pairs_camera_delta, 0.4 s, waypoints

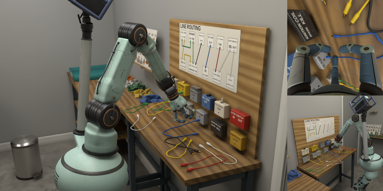R 240 132 1660, 51 81 29, -74 25 62, 24, tips 0 -20 132, 17 10 132, -17 9 132. Base. Camera 714, -2 -96 -29

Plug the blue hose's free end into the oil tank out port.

position x=-12 y=+13 z=+12 rotation rx=-16.5 ry=-20.4 rz=-18.3 grip=+2 thumb thumb_x=+0 thumb_y=+0 thumb_z=+0 index index_x=+1 index_y=+1 index_z=+1 middle middle_x=-1 middle_y=+0 middle_z=+1
